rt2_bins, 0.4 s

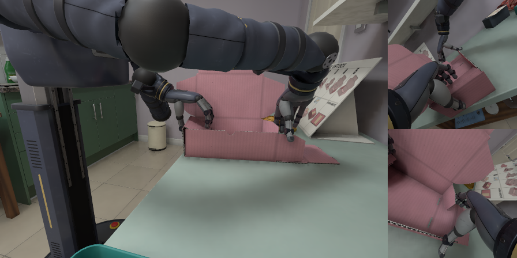R 613 41 859, 0 -1 -100, -2 100 -1, 96, tips 13 -33 109, 22 111 122, 4 100 126, -13 96 122, -28 96 107. L 387 33 862, 43 1 -90, -90 -1 -43, 58, tips 18 5 124, 28 -69 123, 5 -66 128, -14 -70 123, -28 -83 109. Base. Camera 496 -507 1011, -22 94 -27, 97 24 1

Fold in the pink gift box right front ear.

0 128 128 128 128 128 128 0 128 128 128 130 141 120 128 128 128 128 128 128 128 128 128 128 128 128 128 128 128 111 129 122 128 128 128 128 131 124 127 128 128 128 128 128 128 128 128 128
